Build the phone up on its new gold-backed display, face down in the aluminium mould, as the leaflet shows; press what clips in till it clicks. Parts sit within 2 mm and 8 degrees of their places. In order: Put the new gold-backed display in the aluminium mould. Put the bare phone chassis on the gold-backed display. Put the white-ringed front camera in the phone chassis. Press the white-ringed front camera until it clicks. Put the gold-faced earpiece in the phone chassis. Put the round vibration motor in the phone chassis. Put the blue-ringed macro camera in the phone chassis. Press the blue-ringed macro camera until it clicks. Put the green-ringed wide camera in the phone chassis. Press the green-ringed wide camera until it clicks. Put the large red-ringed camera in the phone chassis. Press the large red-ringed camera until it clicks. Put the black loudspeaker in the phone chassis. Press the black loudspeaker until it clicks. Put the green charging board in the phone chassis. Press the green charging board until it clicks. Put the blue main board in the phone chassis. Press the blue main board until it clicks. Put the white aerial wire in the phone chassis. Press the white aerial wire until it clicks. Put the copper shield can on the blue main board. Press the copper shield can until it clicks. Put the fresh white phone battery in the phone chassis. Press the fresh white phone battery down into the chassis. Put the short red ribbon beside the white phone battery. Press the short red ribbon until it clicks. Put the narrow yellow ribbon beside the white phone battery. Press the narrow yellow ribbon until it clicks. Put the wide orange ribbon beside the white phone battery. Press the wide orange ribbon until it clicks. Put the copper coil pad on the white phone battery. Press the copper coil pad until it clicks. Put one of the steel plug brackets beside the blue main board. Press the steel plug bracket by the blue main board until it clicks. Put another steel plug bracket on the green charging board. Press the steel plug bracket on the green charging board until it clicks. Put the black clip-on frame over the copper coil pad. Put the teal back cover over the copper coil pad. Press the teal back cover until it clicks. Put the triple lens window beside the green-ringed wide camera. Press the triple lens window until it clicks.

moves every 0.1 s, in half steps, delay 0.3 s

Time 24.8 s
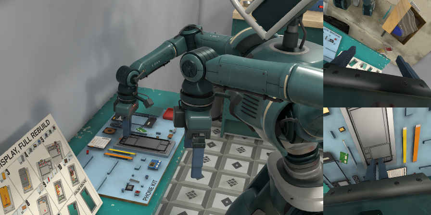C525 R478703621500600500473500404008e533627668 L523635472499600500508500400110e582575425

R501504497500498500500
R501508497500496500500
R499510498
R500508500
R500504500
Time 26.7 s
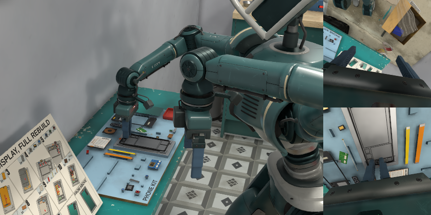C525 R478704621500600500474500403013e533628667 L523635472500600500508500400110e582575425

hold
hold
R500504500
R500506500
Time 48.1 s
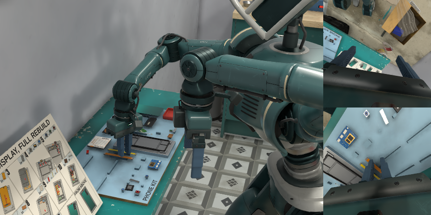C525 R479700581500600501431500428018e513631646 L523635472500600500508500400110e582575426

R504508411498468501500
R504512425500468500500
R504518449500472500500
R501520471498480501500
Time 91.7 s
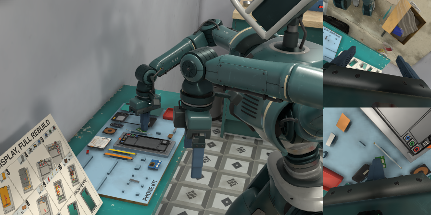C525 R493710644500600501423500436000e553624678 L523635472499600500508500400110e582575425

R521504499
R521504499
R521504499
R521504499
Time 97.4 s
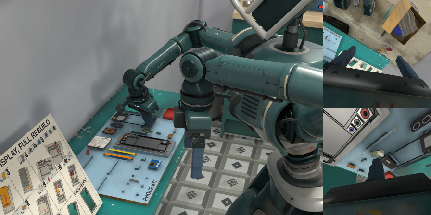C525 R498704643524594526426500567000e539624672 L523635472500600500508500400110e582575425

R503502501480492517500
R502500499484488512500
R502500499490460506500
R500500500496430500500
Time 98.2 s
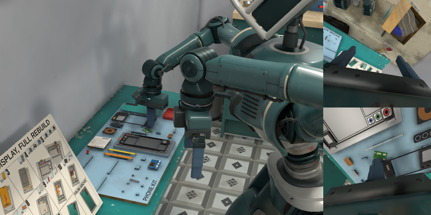C525 R499704643500600500407500536000e558622679 L523635472500600500508500400110e582575425

R500500500500412500500
R500502500500420500500
R500510500500452500500
R500518500500482500500
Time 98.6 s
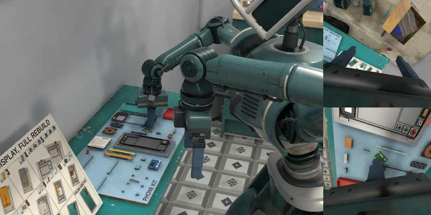C525 R499704643500600500405500470000e558622679 L523635472500600500508500400110e582575425

R500522500
R500522500
R500516500
R500508500
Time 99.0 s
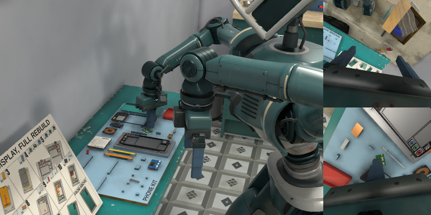C525 R499707643500600500424500435000e558622679 L523635472500600500508500400110e582575425

R504504500
R509504499
R513504499
R516504500
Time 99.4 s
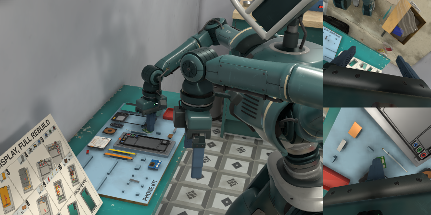C525 R499710643500600500424500435000e557623679 L523635472499600500508500400110e582575425

R514504501
R514504501
R514504501
R514504501
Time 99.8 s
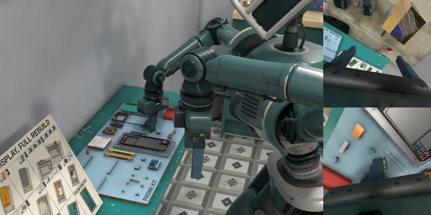C525 R501709643500600500424500435000e559623679 L523635472500600500508500400110e582575425

R512504500
R507502500
R503492501
R500480500500500500532
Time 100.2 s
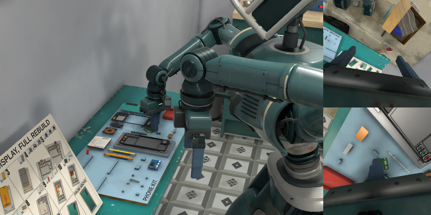C525 R503710643499600500424500435000e560623680 L523635472500600500508500400110e582575425

R484472500
R472474501500498500500
R478484499
hold
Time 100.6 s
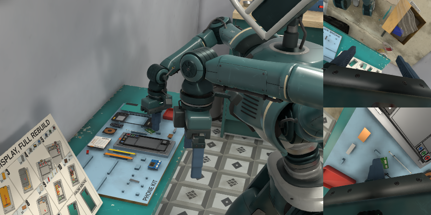C525 R504708643500600500424500435000e561622680 L523635472500600500508500400110e582575425

hold
hold
hold
hold
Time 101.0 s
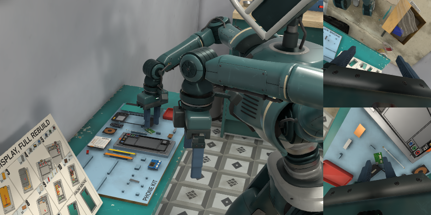C525 R500704643500600500424500435032e559622680 L523635472500600500508500400110e582575425

R493516500
R488532500500502500500e476500496
R493530500
R496516500
R501508502
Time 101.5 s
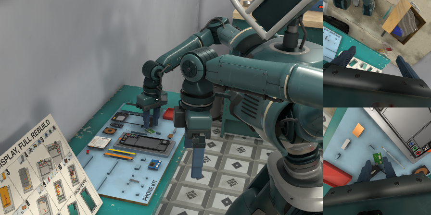C525 R499706643500600500424500435032e558622679 L523635472499600500508500400110e582575425

R500504500
R500502500
hold
R500500500500500500487
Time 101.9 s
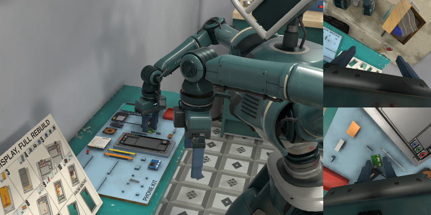C525 R498710643500600500424500435032e556622679 L523635472500600500508500400110e582575425

hold
hold
hold
hold
hold
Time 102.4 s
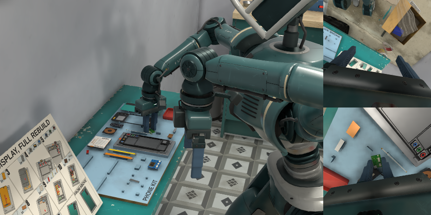C525 R498710643500600500424500435023e556622679 L523635472500600500508500400110e582575425

R502500496
R505500492
R503498493
R502498496
R501496497
R502494499
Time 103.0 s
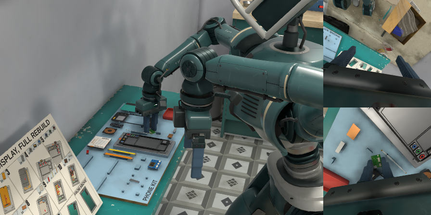C525 R499710642500600500424500435023e556623679 L523635472500600500508500400110e582575425

R502484499
R500478500500508500500
R500484500500544500500
R501494497500578500500
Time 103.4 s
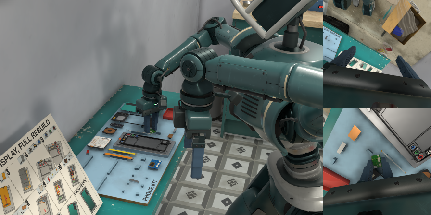C525 R499709642500600500424500435023e556622679 L523635472500600500508500400110e582575425

R504488488500570500500
R508476471500546500500
R515476444500534500500
R524486420499532498500
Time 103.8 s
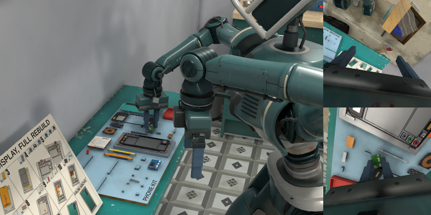C525 R499705641500600501405500469023e557622679 L523635472500600500508500400110e582575425

R528494408499534498500
R527498406500534500500e446506481
R526504416500532500500e444504478
R521506431500532500500
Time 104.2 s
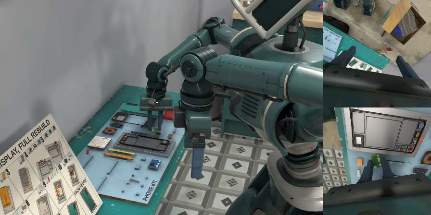C525 R503701627500600500400500496023e554622678 L523635472500600500508500400110e582575425

R516512450499528498500
R511514468499520498500
R504508484500510500500
hold
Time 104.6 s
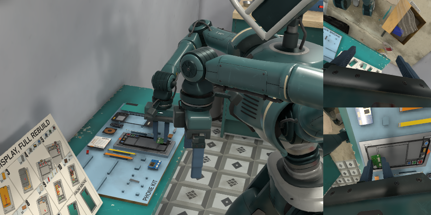C525 R508702610500600501402500520023e542624673 L523635472500600500508500400110e582576425

hold
hold
hold
R500502500500502500500
R500504500
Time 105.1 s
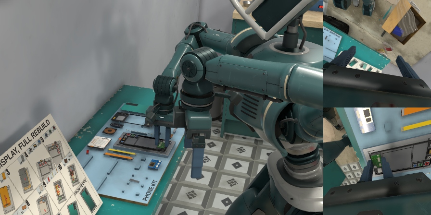C525 R509704607500600501404500527023e539626671 L523635472500600500508500400110e582576425

R500506500
R498506501
R500504500
R500504500500500500515
R500502500500500500505
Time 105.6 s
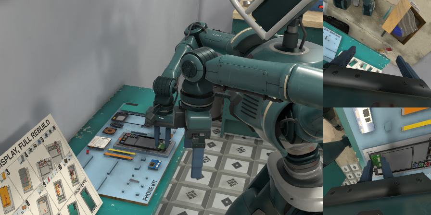C525 R509705607500600501404500528023e538626671 L523635472500600500508500400110e582576425

hold
hold
hold
hold
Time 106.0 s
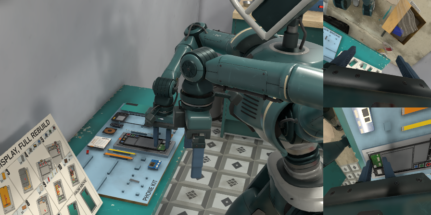C525 R509705607500600501404500528028e538626671 L523635472500600500508500400110e582576425

R500498500
R500494500
R502496499
R502498499
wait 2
R499500498498500501471
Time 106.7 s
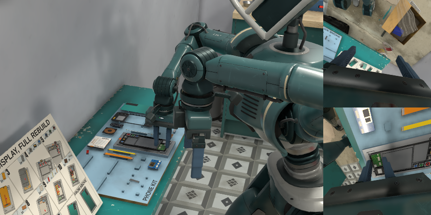C525 R509704607500600501404500528028e538626671 L523635472500600500508500400110e582576425

hold
hold
hold
hold
hold
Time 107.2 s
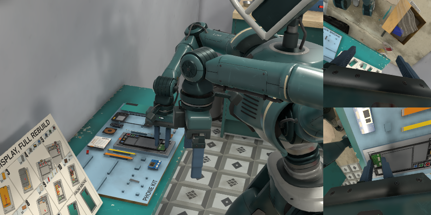C525 R509704606500600500404500528019e539626671 L523635472500600500508500400110e582576425

hold
R500506500
R500510500
R500510500
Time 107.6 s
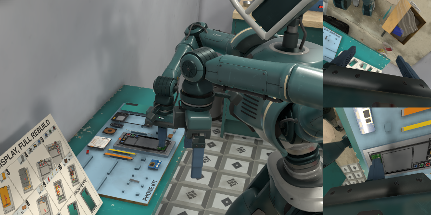C525 R509704606500600500404500528000e539626671 L523635472500600500508500400110e582576425

R500510500
hold
hold
hold
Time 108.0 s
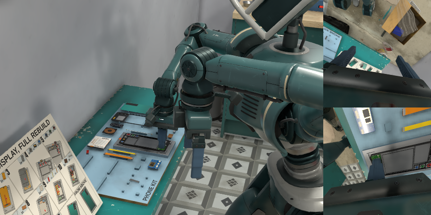C525 R509706606500600500404500528000e538626671 L523635472500600500508500400110e582576425

R499492494
R496478479500500500540
R487478447500500500540
R480488421500498500539e425506443
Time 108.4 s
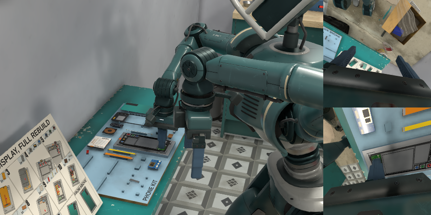C525 R509705606500600500404500528000e538626671 L523635472500600500508500400110e582576425

R479498415e424508436
R483506426500500500500e439512441
R488512449e459510455
R493516469e477508474
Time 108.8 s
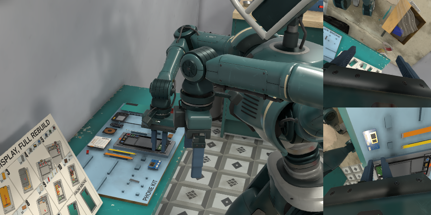C525 R506702593500600500404500527025e529627664 L523635472499600500508500400110e582575425

R497512488e492506491
R501504497e500504500
hold
hold
